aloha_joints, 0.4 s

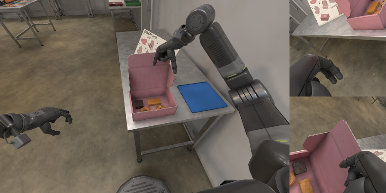R joints 70 39 -37 96 71 -96 5, 518 -202 1096, -6 -2 -100, 80 60 -7, 71, tips 15 -12 123, 15 103 124, 6 43 74, -10 40 66, -21 39 59. L joints 43 83 -50 128 73 -46 12, 387 270 952, 7 -5 -100, -81 57 -8, 41, tips 15 -19 125, 24 -75 125, 6 -75 126, -10 -40 66, -21 -40 59. Torso joints 312. Base. Head -12 46. Camera 83 -16 1402, 66 -14 -74, -21 -98 1
[0.749, 1.441, -0.870, 2.239, 1.265, -0.798, 0.212, 0.43, 0.015, -0.019, 0.125, 0.024, -0.075, 0.125, 0.006, -0.075, 0.126, -0.010, -0.040, 0.066, -0.021, -0.040, 0.059, 1.226, 0.683, -0.648, 1.671, 1.242, -1.672, 0.094, 0.74, 0.015, -0.012, 0.123, 0.015, 0.103, 0.124, 0.006, 0.043, 0.074, -0.010, 0.040, 0.066, -0.021, 0.039, 0.059, 0.312, 0.000, 0.000, 0.000, -0.210, 0.804]

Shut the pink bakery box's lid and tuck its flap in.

[0.749, 1.441, -0.870, 2.238, 1.267, -0.798, 0.211, 0.43, 0.015, -0.019, 0.125, 0.024, -0.075, 0.126, 0.006, -0.075, 0.126, -0.010, -0.040, 0.066, -0.022, -0.040, 0.059, 1.543, 0.457, -0.769, 1.240, 1.015, -1.772, 0.307, 0.74, 0.015, -0.012, 0.123, 0.015, 0.105, 0.124, 0.006, 0.043, 0.075, -0.010, 0.040, 0.066, -0.021, 0.039, 0.059, 0.312, 0.000, 0.000, 0.000, -0.210, 0.804]
